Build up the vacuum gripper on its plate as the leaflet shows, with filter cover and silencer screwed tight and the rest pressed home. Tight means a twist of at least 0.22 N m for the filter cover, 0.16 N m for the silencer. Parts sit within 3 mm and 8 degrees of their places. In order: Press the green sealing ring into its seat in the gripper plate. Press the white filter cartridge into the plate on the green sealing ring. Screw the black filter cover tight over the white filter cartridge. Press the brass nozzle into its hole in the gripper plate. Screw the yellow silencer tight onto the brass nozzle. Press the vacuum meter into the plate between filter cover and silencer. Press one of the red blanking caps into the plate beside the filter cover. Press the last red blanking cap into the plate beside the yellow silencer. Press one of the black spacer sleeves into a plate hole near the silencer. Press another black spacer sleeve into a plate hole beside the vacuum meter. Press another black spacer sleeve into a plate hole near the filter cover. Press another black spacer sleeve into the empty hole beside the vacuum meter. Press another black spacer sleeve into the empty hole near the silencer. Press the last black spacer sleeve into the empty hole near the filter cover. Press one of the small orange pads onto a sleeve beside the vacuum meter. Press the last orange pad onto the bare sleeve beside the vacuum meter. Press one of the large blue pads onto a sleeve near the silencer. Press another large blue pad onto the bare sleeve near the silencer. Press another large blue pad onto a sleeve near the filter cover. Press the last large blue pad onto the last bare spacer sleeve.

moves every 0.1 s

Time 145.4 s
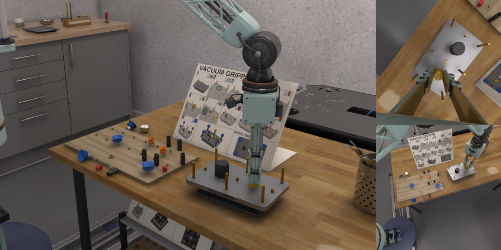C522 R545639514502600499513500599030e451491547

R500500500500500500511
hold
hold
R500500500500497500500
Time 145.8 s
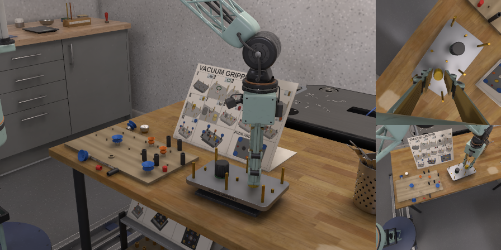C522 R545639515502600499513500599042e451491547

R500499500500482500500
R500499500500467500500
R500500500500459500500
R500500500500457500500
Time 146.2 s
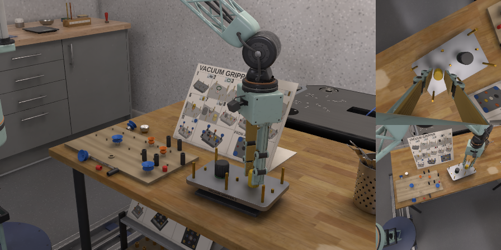C522 R545639514502600501467500594041e451490547

R500500500500457500500
R500500500500458500500
R500500500500458500500
R500500500500457500500
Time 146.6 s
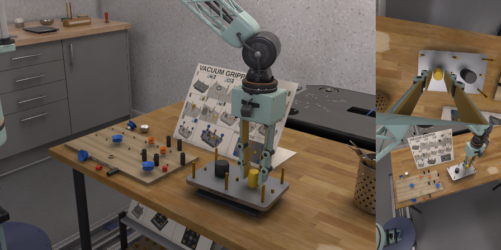C522 R545639514502600502418500557041e451490547

R500500500500458500500
R500500500500458500500
R500501500500458500500
R500500500500457500500
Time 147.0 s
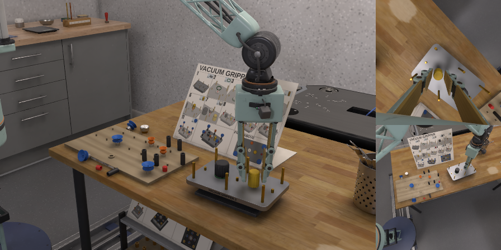C522 R545639514500600502400500499041e451490547

R500500500500457500500
R500500500500458500500
R500500500500458500500
R500500500500458500500
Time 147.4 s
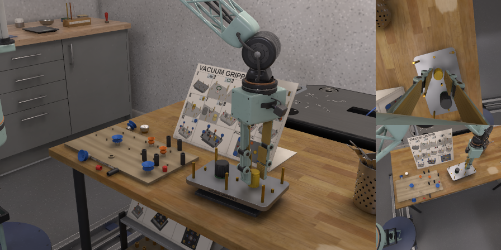C522 R545639514499600502419500441041e451490546

R500500500500458500500
R500500500500457500500
R500500500500457500500
R500500500500458500500
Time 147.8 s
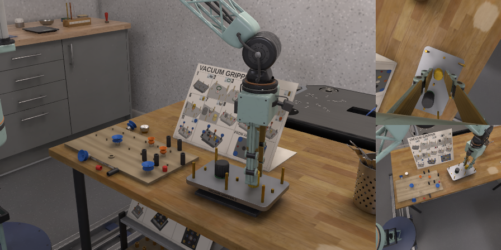C522 R545639514498600501469501405041e451491546

R500500500500458500500
R500500500499458500500
R500501500500458500500
R500499500500457500500
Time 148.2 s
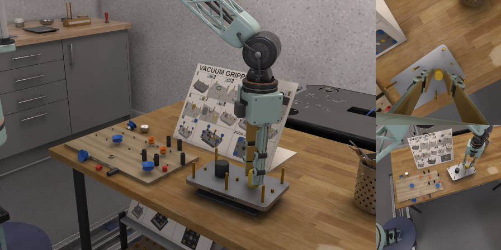C522 R545639515498600500529500404042e451491547

R500500499500457500500
R500500500500458500500
R500500500500458500500
R500500500500458500500
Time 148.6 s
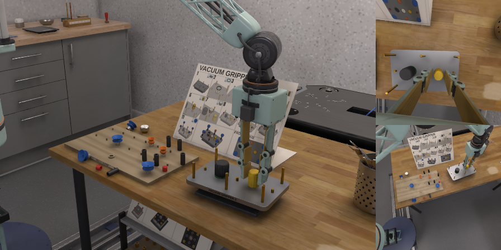C522 R545639514498600498574500433041e451491546

R500500501500458499500
R500500500500458499500
R500500500500457500500
R500499500500457500500
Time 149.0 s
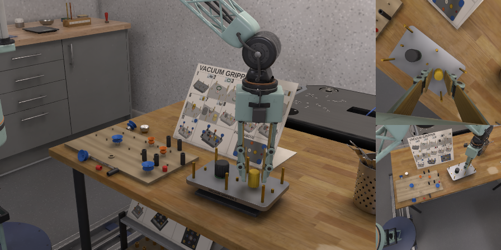C522 R545639515500600498600500497042e451490546

R500500500500458500500
R500500500500458500500
R500500500500458500500
R500500500500458500500
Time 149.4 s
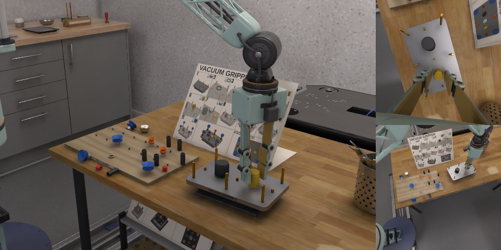C522 R545639515501600498583500555041e451491546

R500499500500458500500
R500500500500467500500
R500501500500483500500
R500500500
